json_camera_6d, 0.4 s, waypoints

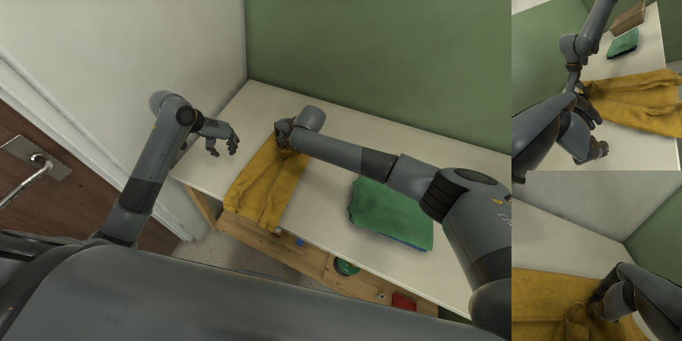R 98 -111 774, 0 54 84, -40 -77 49, 0, tips 16 38 124, 24 51 125, 6 50 126, -13 48 121. L -104 -62 643, 0 54 84, -95 27 -17, 30, tips 17 -23 123, 26 -70 125, 6 -70 125, -15 -70 121. Base. Head 11 57. Camera 1402, 0 -54 -84
{"right": {"position": [0.098, -0.111, 0.774], "rotation": [-0.916, 0.337, -0.216, -0.400, -0.772, 0.494], "gripper": 0.000, "thumb": [0.016, 0.038, 0.124], "index": [0.024, 0.051, 0.125], "middle": [0.006, 0.050, 0.126], "ring": [-0.013, 0.048, 0.121]}, "left": {"position": [-0.104, -0.062, 0.643], "rotation": [0.323, 0.797, -0.511, -0.946, 0.273, -0.174], "gripper": 0.030, "thumb": [0.017, -0.023, 0.123], "index": [0.026, -0.070, 0.125], "middle": [0.006, -0.070, 0.125], "ring": [-0.015, -0.070, 0.121]}, "base": [0.000, 0.000, 0.000], "head": [0.200, 1.002]}

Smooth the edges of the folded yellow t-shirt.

{"right": {"position": [0.099, -0.131, 0.754], "rotation": [-0.915, 0.341, -0.218, -0.404, -0.771, 0.493], "gripper": 0.000, "thumb": [0.020, 0.070, 0.110], "index": [0.022, 0.032, 0.117], "middle": [0.006, 0.039, 0.120], "ring": [-0.013, 0.049, 0.121]}, "left": {"position": [-0.104, -0.061, 0.644], "rotation": [0.323, 0.797, -0.511, -0.946, 0.273, -0.174], "gripper": 0.031, "thumb": [0.017, -0.023, 0.124], "index": [0.025, -0.070, 0.125], "middle": [0.006, -0.070, 0.125], "ring": [-0.015, -0.071, 0.121]}, "base": [0.000, 0.000, 0.000], "head": [0.200, 1.002]}
